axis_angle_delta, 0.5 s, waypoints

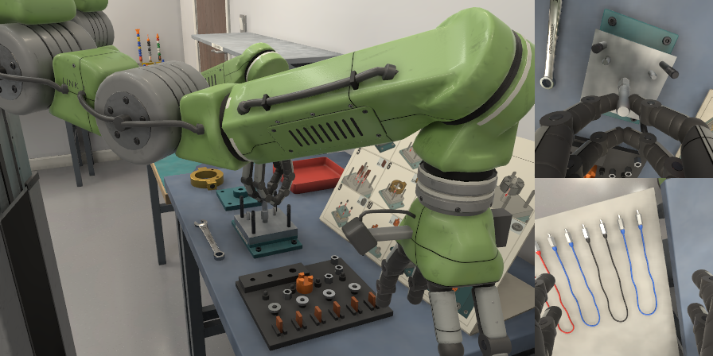R 482 -476 170, 1 0 -100, 0 100 0, 126, tips 18 -74 147, 18 74 147, -18 74 147, -18 -74 147. L 403 36 98, 3 -8 -100, 88 48 -1, 5, tips 18 10 146, 18 -11 146, -18 -5 145, -18 5 145. Base. Camera 283 -794 481, 13 92 -38, 99 -14 -1

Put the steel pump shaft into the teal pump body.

right position: 0.0 0.0 0.0; rotation: -0.19 0.98 0.07 0.4; index: 0.0 0.0 0.0; ring: 0.0 0.0 0.0
left position: 0.0 0.0 -0.5; rotation: -0.05 -1.00 -0.08 0.6; gripper: 0.0; thumb: 0.0 -1.5 -0.8; index: 0.0 2.4 -1.2; middle: 0.0 2.1 -1.2; ring: 0.0 -2.1 -1.2
base: 0.0 0.0 0.0
